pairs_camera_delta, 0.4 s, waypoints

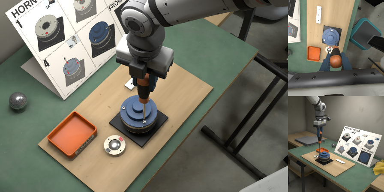R 1 -30 914, -1 54 84, 92 34 -21, 29. Camera 1014, 1 -54 -84

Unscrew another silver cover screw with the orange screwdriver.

position x=-13 y=-8 z=-19 rotation rx=-0.3 ry=+25.6 rz=+40.4 grip=-28
